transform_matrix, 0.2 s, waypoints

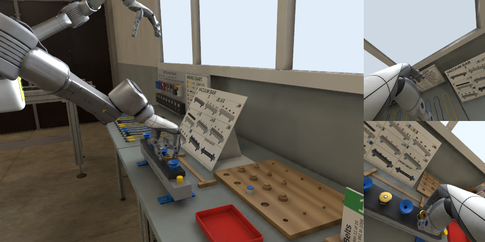R 476 -523 98, -1 -1 -100, 94 -34 0, 11, tips 15 31 134, 17 70 135, 7 47 71, -11 45 63. L 673 -29 506, 0 0 -100, -100 0 0, 104, tips 9 10 133, 25 -112 135, 6 -113 135, -11 -113 131. Camera 85 -1242 415, 51 82 -24, 84 -54 -5
right matrix: 0.337 0.942 -0.006 0.476 0.941 -0.337 -0.012 -0.523 -0.013 -0.001 -1.000 0.098; gripper: 0.011; thumb: 0.015 0.031 0.134; index: 0.017 0.070 0.135; middle: 0.007 0.047 0.071; ring: -0.011 0.045 0.063
left matrix: 0.000 -1.000 -0.002 0.673 -1.000 0.000 0.002 -0.029 -0.002 0.002 -1.000 0.506; gripper: 0.104; thumb: 0.009 0.010 0.133; index: 0.025 -0.112 0.135; middle: 0.006 -0.113 0.135; ring: -0.011 -0.113 0.131

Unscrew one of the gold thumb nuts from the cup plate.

right matrix: -0.258 0.966 -0.002 0.476 0.966 0.258 0.002 -0.523 0.002 -0.001 -1.000 0.097; gripper: 0.000; thumb: 0.016 0.042 0.131; index: 0.018 0.059 0.132; middle: 0.007 0.048 0.068; ring: -0.011 0.045 0.062
left matrix: 0.000 -1.000 -0.001 0.674 -1.000 0.000 0.001 -0.029 -0.001 0.001 -1.000 0.506
